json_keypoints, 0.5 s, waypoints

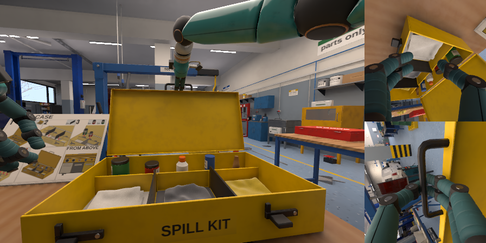R 773 -76 1246, 88 -1 -47, -47 1 -88, 0, tips 0 -9 146, 12 6 147, -12 6 147. L 433 216 1053, 35 -27 -90, 89 38 24, 40, tips 0 29 146, 12 -28 147, -12 -28 147. Base. Head -8 3. Camera 199 -13 1111, 99 -14 -5, -14 -99 0
{"right": {"points": [666.8, -74.3, 1302.7, 777.3, -75.7, 1255.0, 767.9, -75.5, 1237.4], "thumb": [0.0, -8.5, 145.8], "index": [11.5, 5.6, 147.2], "middle": [-11.5, 5.7, 147.1]}, "left": {"points": [390.6, 248.6, 1160.9, 460.0, 227.7, 1060.6, 406.2, 204.6, 1046.3], "thumb": [0.0, 29.3, 145.6], "index": [11.5, -27.9, 146.6], "middle": [-11.5, -28.3, 146.6]}, "base": [0.0, 0.0, 0.000], "head": [-0.140, 0.053]}

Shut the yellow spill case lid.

{"right": {"points": [625.6, -74.2, 1308.1, 736.4, -75.6, 1260.9, 726.8, -75.4, 1243.0], "thumb": [0.0, 4.5, 139.7], "index": [11.5, -5.3, 142.3], "middle": [-11.5, -4.7, 142.4]}, "left": {"points": [390.5, 248.6, 1161.2, 460.2, 227.8, 1061.0, 405.9, 204.5, 1046.5], "thumb": [0.0, 29.1, 145.5], "index": [11.5, -28.0, 146.5], "middle": [-11.5, -28.6, 146.6]}, "base": [0.0, -0.2, 0.000]}
